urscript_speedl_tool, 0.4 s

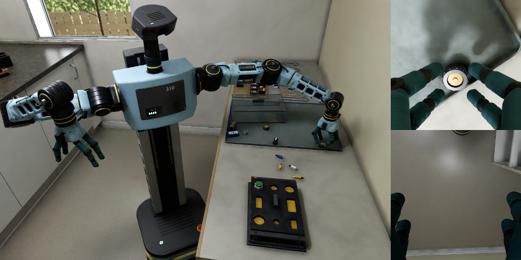R -397 561 673, 0 100 0, 97 0 -24, 112, tips 19 -66 131, 19 66 131, -19 66 131, -19 -66 131. L 569 846 1056, 0 100 0, 63 0 -77, 27, tips 18 22 131, 19 -22 131, -19 -21 131, -19 22 131. Base. Camera 881, -3 58 82, 100 5 0

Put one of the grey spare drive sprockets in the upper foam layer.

speedl(in_tool([0.000, 0.000, 0.000, 0.00, 0.00, 0.00]), a=5) # right
rq_move(0) # right
set_thumb([0.000, 0.000, 0.000]) # right
set_index([0.000, 0.000, 0.000]) # right
set_middle([0.000, 0.000, 0.000]) # right
set_ring([0.000, 0.000, 0.000]) # right
speedl(in_tool([0.001, 0.000, 0.016, -0.01, 0.01, 0.00]), a=5) # left
rq_move(193) # left
set_thumb([0.000, 0.000, 0.000]) # left
set_index([0.000, 0.000, 0.000]) # left
set_middle([0.000, 0.000, 0.000]) # left
set_ring([0.000, 0.000, 0.000]) # left
set_base([0.000, 0.000, 0.000])
